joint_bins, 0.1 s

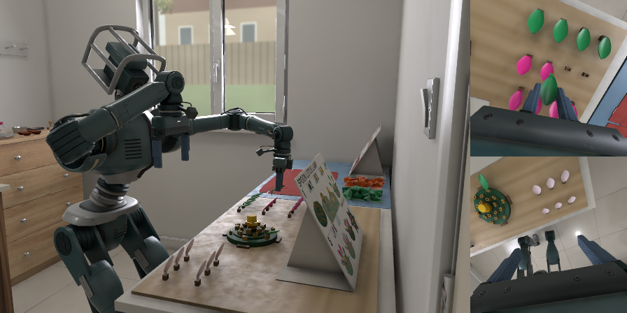R joints 99 44 -66 112 -71 115 -106, 377 -178 295, 0 0 -100, 0 -100 0, 110. L joints 102 64 -107 92 -83 86 -138, 463 376 107, -6 -1 -100, -25 97 1, 31. Torso joints 330. Base. Camera 1065 -1068 496, -48 86 -17, 88 48 0

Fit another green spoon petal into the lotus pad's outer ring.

128 128 128 128 128 128 128 255 127 115 131 125 129 127 146 61 128 128 128 128
